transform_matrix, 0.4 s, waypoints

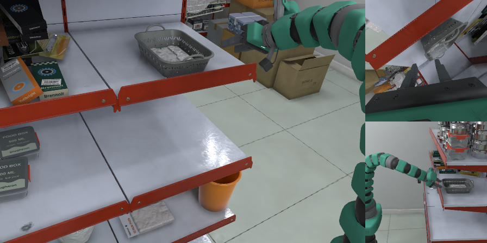R 651 -173 419, 83 23 -51, 0 91 41, 44. Camera -33 424 764, 68 -46 -57, -50 -86 9
matrix: -0.560 0.001 0.828 0.651 0.337 0.914 0.227 -0.173 -0.757 0.407 -0.512 0.419; gripper: 0.044

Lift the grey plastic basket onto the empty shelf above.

matrix: -0.571 0.000 0.821 0.634 0.331 0.915 0.230 -0.174 -0.751 0.403 -0.523 0.423
